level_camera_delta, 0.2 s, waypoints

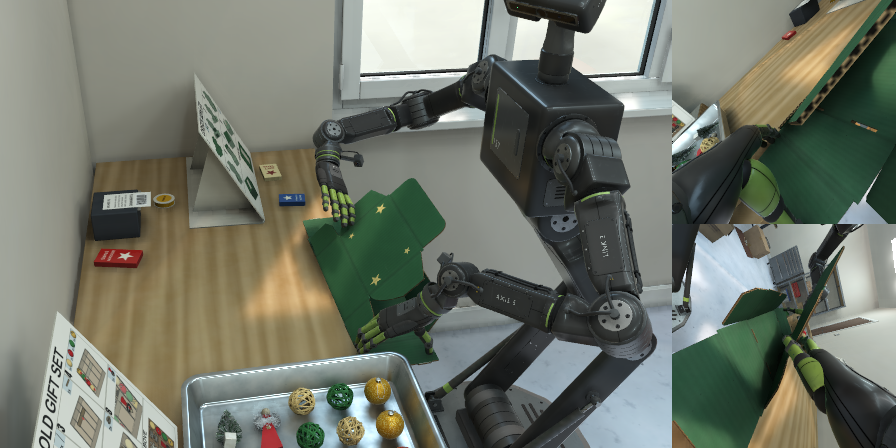R -11 920 1583, -38 83 -40, 49 -19 -85, 30, tips 57 104 74, 26 144 93, 4 153 102, -18 145 97, -40 123 85. L 141 982 1183, -1 100 4, 100 1 -8, 96, tips 15 21 117, 21 -115 119, 5 -115 120, -13 -116 116, -28 -113 96. Base. Camera 1791, 1 51 86, 100 -2 0

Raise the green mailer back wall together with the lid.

R504504500499497507499t497501500i504501499m500500500l500500500 L507519499501498498500t505487504i500500501m498526505r500500500l500500500 B500500500
